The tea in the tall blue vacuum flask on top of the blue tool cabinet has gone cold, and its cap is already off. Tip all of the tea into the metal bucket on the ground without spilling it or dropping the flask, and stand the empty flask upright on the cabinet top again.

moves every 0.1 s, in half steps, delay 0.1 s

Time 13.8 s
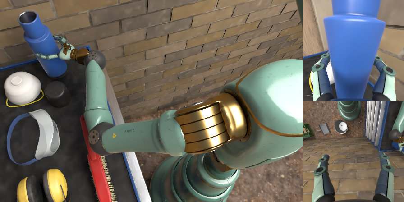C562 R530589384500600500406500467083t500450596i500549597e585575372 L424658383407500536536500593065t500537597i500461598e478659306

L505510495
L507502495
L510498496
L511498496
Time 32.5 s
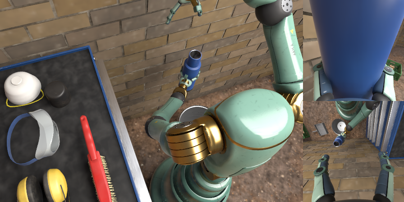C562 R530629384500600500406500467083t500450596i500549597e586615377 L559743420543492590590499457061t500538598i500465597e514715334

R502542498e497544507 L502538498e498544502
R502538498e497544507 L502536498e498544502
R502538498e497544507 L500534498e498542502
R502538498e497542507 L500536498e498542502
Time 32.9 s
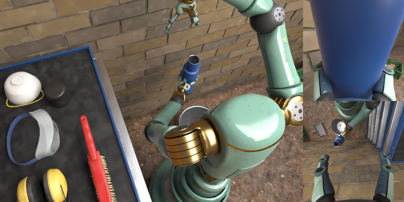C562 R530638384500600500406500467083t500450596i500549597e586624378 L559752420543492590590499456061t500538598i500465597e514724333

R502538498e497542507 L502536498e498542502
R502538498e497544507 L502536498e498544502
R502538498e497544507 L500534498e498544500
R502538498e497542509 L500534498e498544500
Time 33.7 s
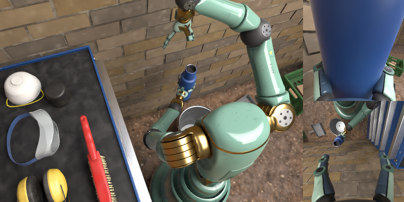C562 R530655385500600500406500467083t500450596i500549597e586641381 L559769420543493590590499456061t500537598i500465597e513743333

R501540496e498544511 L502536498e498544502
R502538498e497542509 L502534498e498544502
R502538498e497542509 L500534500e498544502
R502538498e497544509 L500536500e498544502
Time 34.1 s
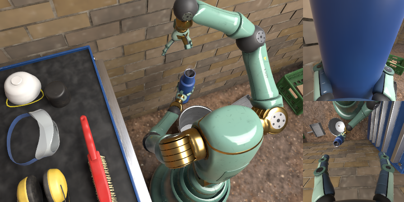C562 R530664385500600500406500467083t500450596i500549597e586650383 L559778420543492590590499457061t500538598i500465597e512753332

R502538498e497544509 L502536500e496544503
R502540498e498544511 L502536498e496546503
R501540496e498544511 L502536498e498546500
R501542496e498544511 L500538498e498546502
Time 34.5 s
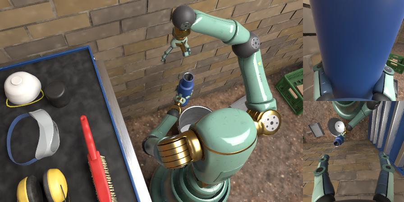C562 R530673384500600500406500467083t500450596i500549597e586659385 L559787420543493590590499456061t500538598i500465597e512763332

R504540497e498544511 L500538500e498544502
R504538497e498544511 L500534500e498544502
R502538498e498542511 L502534500e498544500
R502536498e497542509 L500534498e498546500
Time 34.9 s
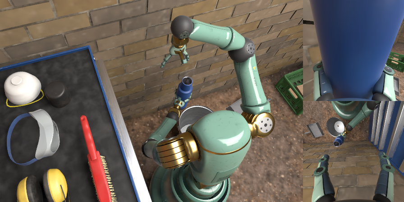C562 R530682384500600500406500467083t500450596i500549597e586668387 L559796420543492590590499456061t500537598i500465597e511773332

R501532496e495540507 L500528498e498546498
R501526496e495536505 L502522500e495544497
R501518496e494528503 L502516500e498532498
R501512496 L500508498
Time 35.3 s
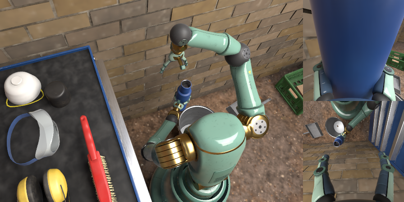C562 R530688384500600500406500467083t500450596i500549597e585675388 L559802420543492590590499456061t500538598i500465597e511782331

L500500498500500502500
R502502498
L502498500500500500500e503504504
hold
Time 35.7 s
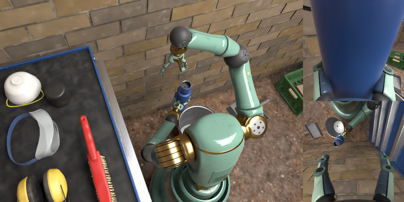C562 R530689384500600500406500467083t500450596i500549597e585676388 L559803420543492590590500456061t500538598i500465597e511783331

hold
hold
R502506500 L500502498e500506502
R500518500e499522506 L500516498e502520502
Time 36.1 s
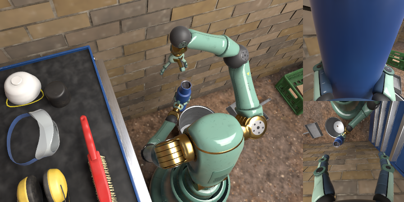C562 R530689384500600500406500467083t500450596i500549597e585676388 L559803420543492590590500456061t500538598i500465597e511783331

R500534502e498536511 L502532498498500500500e502536500
R500546500e498546514 L502544498e503544504
R500552500498500500500e499550518 L502550500e501544506
R502546498e496548515 L500544500e501544506
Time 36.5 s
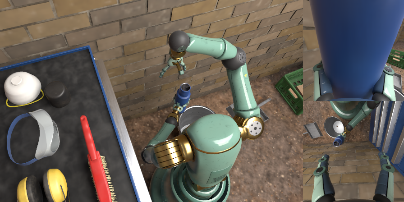C562 R530698384500600500406500467083t500450596i500549597e585685391 L559812420543493590590499457061t500537598i500465597e511792331

R502542498e496546513 L500540498e498544502
R502538498e496542511 L500534498e498544500
R502536498e496542511 L500534500e498544500
R502538498e496544511 L500536500e498544502
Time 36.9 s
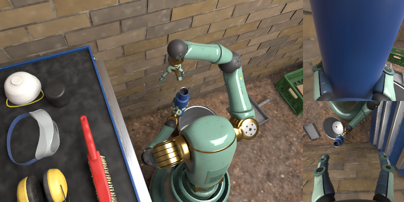C562 R530707385500600499406500467083t500450596i500549597e585694393 L559821420543493590590499456061t500537598i500465597e511802331

R501538496502500500500e496544511 L500534500e498544502
R503528493e495538507 L500524500e498544498
R503512493e496524501 L502508500e499534496
hold
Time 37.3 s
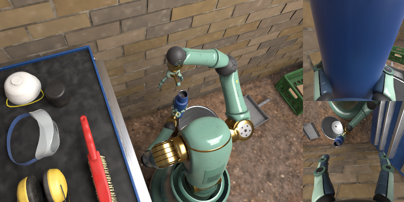C562 R530714384500600500406500467083t500450596i500549597e584701394 L559829420543493590590500456061t500537598i500465597e510811330

R501498496
hold
hold
L500496500503500504500
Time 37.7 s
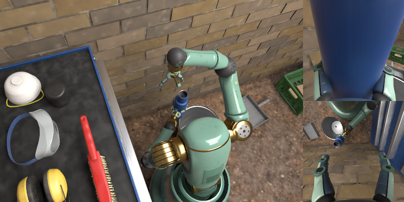C562 R530714384500600500406500467083t500450596i500549597e584701394 L559828420543493590590500457061t500537598i500465597e510811330

L502496500503500508500
L502498500504500510500
L502498500504498513500
L500500500505498519500
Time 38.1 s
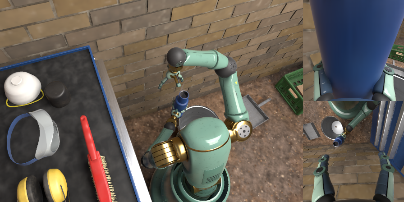C562 R530714384500600500406500467083t500450596i500549597e584701394 L559828420544492590590506457061t500538598i500465597e511811330

L500502500508498523500
L500506500511498527500
L500510500511498529500
L500512500509498529500
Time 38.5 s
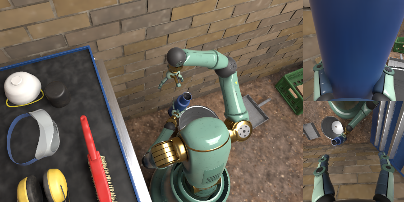C562 R530714384500600500406500467083t500450596i500549597e584701394 L559830420543494590588525459061t500538598i500465597e512811329

L502512502509498531500
L502514502511500531500
L500516500511500531500
L500518500511498531500
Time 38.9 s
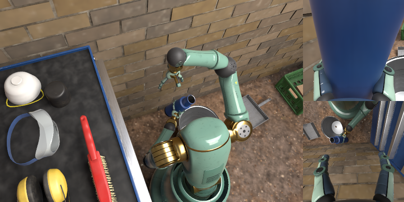C562 R530714384500600500406500467083t500450596i500549597e584701394 L559834421544496590580546463061t500538598i500466597e514811330

L500520500511498531500
L502520502511500531500
L500522502511500531500
L500520502511500529500
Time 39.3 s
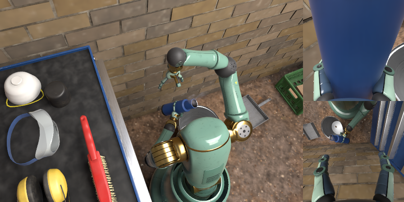C562 R530714384500600500406500467083t500450596i500549597e584701394 L560839421544498590568566468061t500538598i500466597e516811332

L500520502508500525500
L500518502508500523500
L500516500508500521500
L500512500507500519500
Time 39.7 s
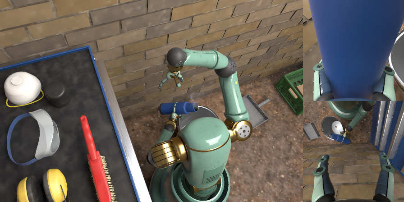C562 R530714384500600500406500467083t500450596i500549597e584701394 L560844421544499590555579474061t500538598i500466597e518811334

L500508500505500517500
L500504500505500515500
L500502500506500513500
L500500500506500511500
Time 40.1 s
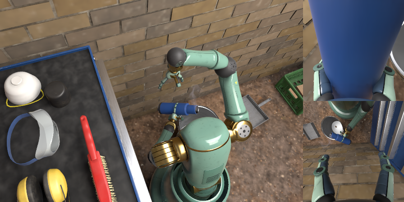C562 R530714384500600500406500467083t500450596i500549597e584701394 L559847421544500590546586477061t500538598i500466597e520811335

L500500500504500510500
L500500500504500510500
L500498500503500508500
L500498500503500508500
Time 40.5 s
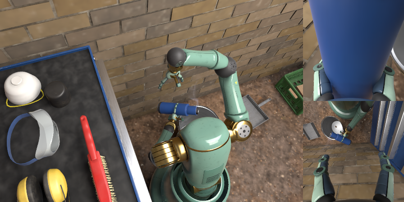C562 R530714384500600500406500467083t500450596i500549597e584701394 L559847422544500590541589480061t500538598i500466597e520811336

L500498498501500508500
L500498498501500506500
L500496500503500506500
L500496500503500508500
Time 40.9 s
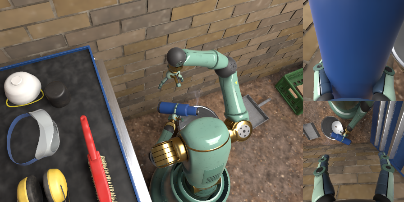C562 R530714384500600500406500467083t500450596i500549597e584701394 L559848422544500590538591481061t500538598i500466597e521811336

L500496500
L500498500501500506500
L500496500503500506500
L500496498503500506500
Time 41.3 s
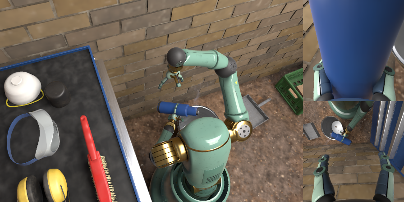C562 R530714384500600500406500467083t500450596i500549597e584701394 L559848422544500590534592483061t500538598i500466597e521811336

L500496498503500506500
L500496500501500508500
L500496500501500508500
L500496500503500506500
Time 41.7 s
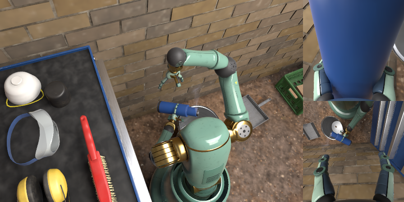C562 R530714384500600500406500467083t500450596i500549597e584701394 L559848422544501590531594484061t500538598i500466597e521811336

L500496500503500506500
L500496500503500506500
L500496500501500506500
L500496500501500506500
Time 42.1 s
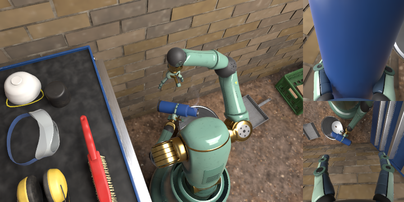C562 R530714384500600500406500467083t500450596i500549597e584701394 L559848422544500590529595486061t500538598i500466597e521811336

L500496498503500506500
L500496498503500506500
L500494500501500506500
L500494500501500508500
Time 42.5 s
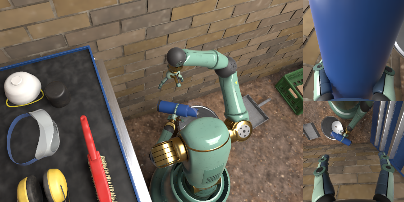C562 R530714384500600500406500467083t500450596i500549597e584701394 L559848422544500590526596487061t500538598i500466597e521811336

L500496500503500508500
L500496498503500506500
L500496498503500506500
L500496498501500506500
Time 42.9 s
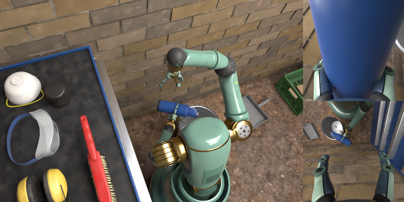C562 R530714384500600500406500467083t500450596i500549597e584701394 L559848422544500590522597489061t500539598i500466597e521811335

L502496500501500506500
L500494500503500506500
L500494500503500506500
L500494500503500506500
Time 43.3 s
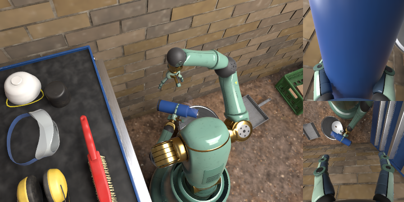C562 R530714384500600500406500467083t500450596i500549597e584701394 L559848422544500590520598490061t500539598i500466597e521811335

L502494500501500506500
L502494500501500506500
L500496498503500506500
L500496498
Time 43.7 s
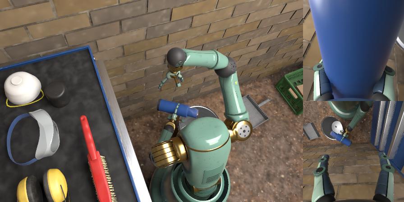C562 R530714384500600500406500467083t500450596i500549597e584701394 L559848422544500590517598492061t500539598i500466597e521811335

hold
hold
hold
hold
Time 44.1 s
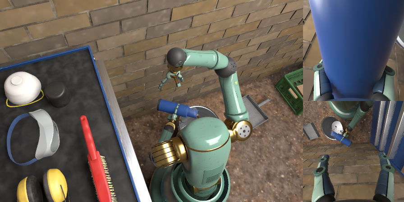C562 R530714384500600500406500467083t500450596i500549597e584701394 L559848422544500590516598492061t500539598i500466597e521811335

L500496500
hold
hold
hold
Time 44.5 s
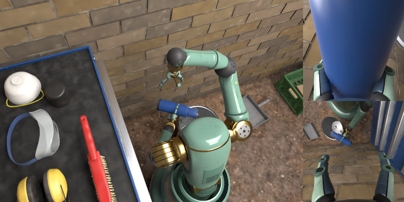C562 R530714384500600500406500467083t500450596i500549597e584701394 L559848422544500590516598492061t500539598i500466597e521811335

hold
hold
hold
hold
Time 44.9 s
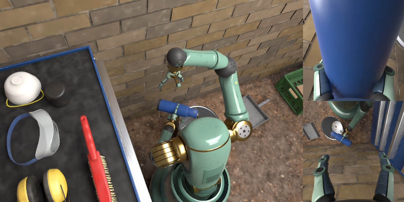C562 R530714384500600500406500467083t500450596i500549597e584701394 L559848422544500590516598492061t500539598i500466597e521811335

hold
hold
hold
hold
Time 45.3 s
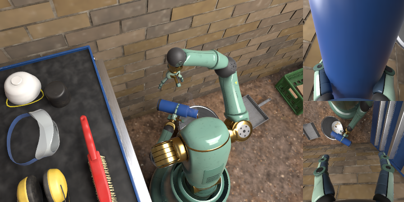C562 R530714384500600500406500467083t500450596i500549597e584701394 L559848422544500590516598492061t500539598i500466597e521811335

hold
hold
hold
hold
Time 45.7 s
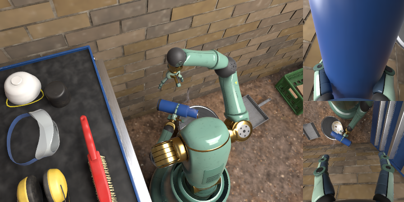C562 R530714384500600500406500467083t500450596i500549597e584701394 L559848422544500590516598492061t500539598i500466597e521811335

hold
hold
hold
hold
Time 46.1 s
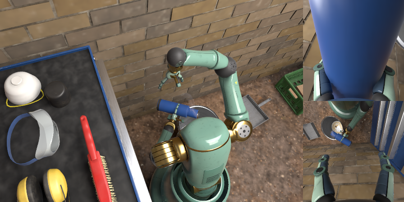C562 R530714384500600500406500467083t500450596i500549597e584701394 L559848422544500590516598492061t500539598i500466597e521811335

hold
hold
hold
hold
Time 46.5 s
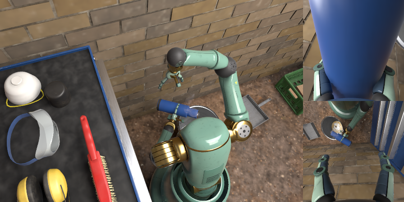C562 R530714384500600500406500467083t500450596i500549597e584701394 L559848422544500590516598492061t500539598i500466597e521811335

hold
hold
hold
hold
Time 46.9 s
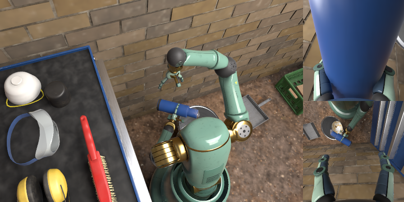C562 R530714384500600500406500467083t500450596i500549597e584701394 L559848422544500590516598492061t500539598i500466597e521811335

hold
hold
hold
hold
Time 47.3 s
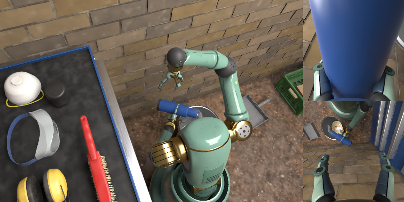C562 R530714384500600500406500467083t500450596i500549597e584701394 L559848422544500590516598492061t500539598i500466597e521811335

hold
hold
hold
hold
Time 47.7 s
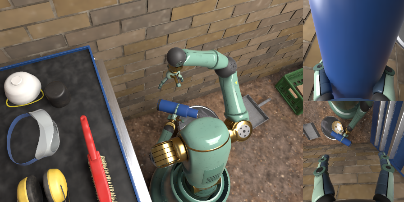C562 R530714384500600500406500467083t500450596i500549597e584701394 L559848422544500590516598492061t500539598i500466597e521811335

hold
hold
hold
hold
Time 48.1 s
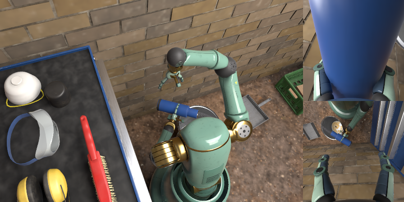C562 R530714384500600500406500467083t500450596i500549597e584701394 L559848422544500590516598492061t500539598i500466597e521811335

hold
hold
hold
hold
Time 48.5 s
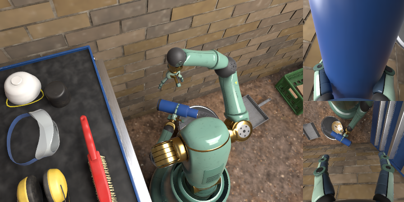C562 R530714384500600500406500467083t500450596i500549597e584701394 L559848422544500590516598492061t500539598i500466597e521811335

hold
hold
L500494500501500504500
hold
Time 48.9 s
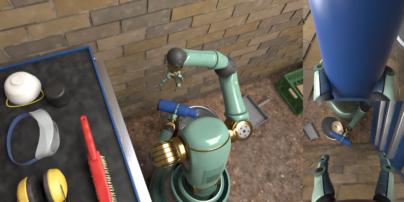C562 R530714384500600500406500467083t500450596i500549597e584701394 L559848422544500590516598492061t500539598i500466597e521811335

L500496500501500506500
Lt500457488i500553469
L500496500501500504500t500456485
L502494500503500504500
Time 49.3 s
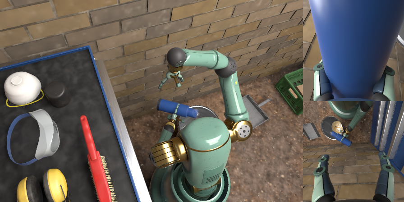C562 R530714384500600500406500467083t500450596i500549597e584701394 L559848422544500590513599493058t500538597i500469597e521811335

L502494500503500506500t500457488i500550472
Lt500454484i500549467
L500496500501500504500
L500496500501500504500
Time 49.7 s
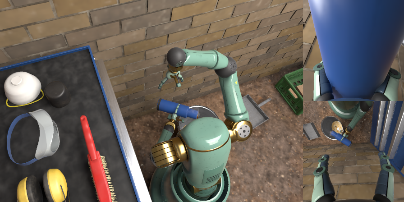C562 R530714384500600500406500467083t500450596i500549597e584701394 L559848422544500590511599494057t500540594i500472596e522811335

L500494500501500504500
L502494498501500506500t500452485i500548466
L502494498
L502494498503500504500
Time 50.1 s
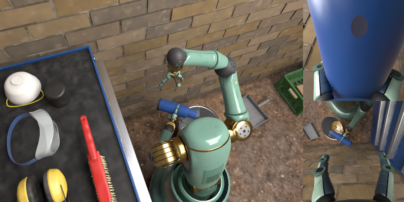C562 R530714384500600500406500467083t500450596i500549597e584701394 L559847422544501590509599495056t500540592i500473596e521811335

L502494500503500504500
L502496500501500504500
L500496498501500506500
L500494498
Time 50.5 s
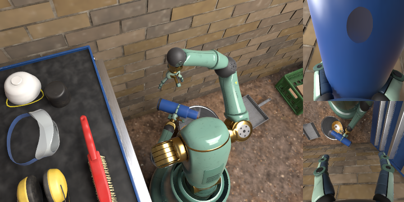C562 R530714384500600500406500467083t500450596i500549597e584701394 L559847422543500590507600496056t500540592i500473596e522811334

L500494500501500504500
L502494500503500504500
L502494498503500504500
L500494498501500504500
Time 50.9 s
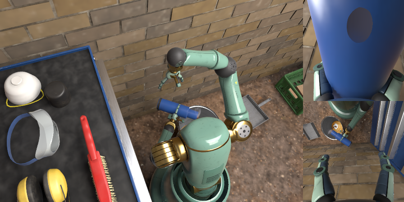C562 R530714384500600500406500467083t500450596i500549597e584701394 L560847422543500590505600498056t500540592i500473596e522811334

L498494500501500504500
L500496500501500504500
L502496498501500506500
hold
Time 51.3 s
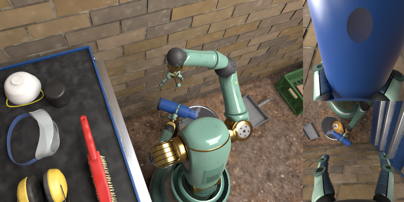C562 R530714384500600500406500467083t500450596i500549597e584701394 L559846422543500590503600498056t500540592i500473596e522811334

L500494500501500504500
L500494500503500504500
L500494500503500504500
L502496500501500504500
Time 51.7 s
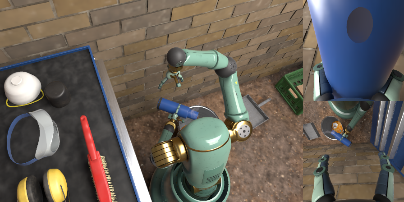C562 R530714384500600500406500467083t500450596i500549597e584701394 L559846422543500590500600500056t500540592i500473596e522811334

L502496500501500504500
L502494498501500504500
L502494498501500504500
L502494498503500506500
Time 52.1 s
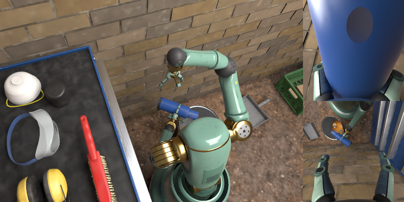C562 R530714384500600500406500467083t500450596i500549597e584701394 L560846422543500590498600500056t500539592i500473596e522811333

L502494500
L502492500501500504500
L502494500501500506500
L500496498503500506500
